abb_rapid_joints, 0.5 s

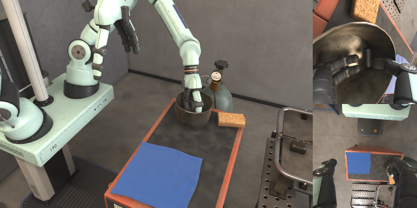R joints -45 14 -9 85 -52 114 -91, 446 -66 381, 0 0 -100, 0 100 0, 152, tips 0 -92 177, 15 90 178, -15 90 178. L joints 17 30 13 109 -7 30 107, 634 199 38, 29 -41 -86, 50 -71 50, 29, tips 0 28 158, 15 -24 160, -15 -24 160. Torso joints 530. Camera 827 -612 701, -34 73 -59, 91 42 0
T_ROB_R: MoveAbsJ [-44.8,14.0,-8.6,84.9,-51.7,114.3,-90.7], vmax, fine, tool0;
T_ROB_R: g_MoveTo 152.3;
T_ROB_R: Set_thumb [0.0,-91.8,176.7];
T_ROB_R: Set_index [15.2,90.1,178.2];
T_ROB_R: Set_middle [-15.2,90.1,178.2];
T_ROB_L: MoveAbsJ [17.3,30.2,13.3,108.6,-6.6,29.7,106.9], vmax, fine, tool0;
T_ROB_L: g_MoveTo 29.4;
T_ROB_L: Set_thumb [0.0,28.0,157.8];
T_ROB_L: Set_index [15.2,-23.9,159.7];
T_ROB_L: Set_middle [-15.2,-23.8,160.2];
Set_torso [530.0];

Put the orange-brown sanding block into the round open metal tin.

T_ROB_L: MoveAbsJ [13.5,23.3,12.9,104.4,-11.3,42.7,108.6], vmax, fine, tool0;
T_ROB_L: g_MoveTo 29.7;
T_ROB_L: Set_thumb [0.0,26.7,158.8];
T_ROB_L: Set_index [15.2,-24.3,159.6];
T_ROB_L: Set_middle [-15.2,-25.9,159.7];
